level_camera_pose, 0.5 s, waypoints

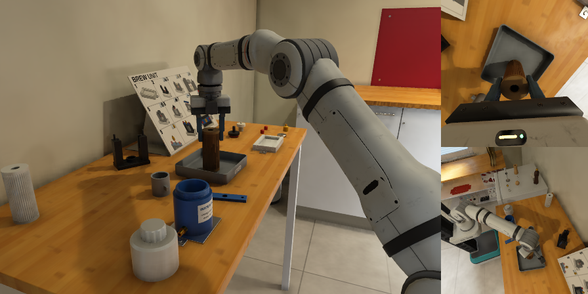R -30 284 897, 0 100 0, 99 0 14, 51. Camera 395, 0 33 94, 100 0 0
R493571474500600500599500514051

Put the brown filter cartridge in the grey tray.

R493573474500600500599500514077
